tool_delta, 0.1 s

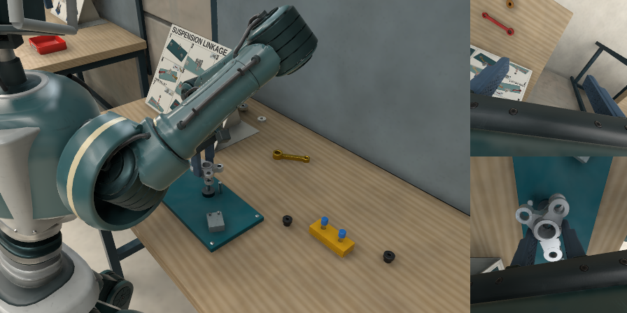R -81 588 768, 0 100 0, -60 0 -80, 35. L -496 300 1139, 0 100 0, -80 0 60, 110. Base. Camera 687, 0 59 81, 100 1 0

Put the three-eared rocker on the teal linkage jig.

R500499503500500500465 L500500500 B500500500
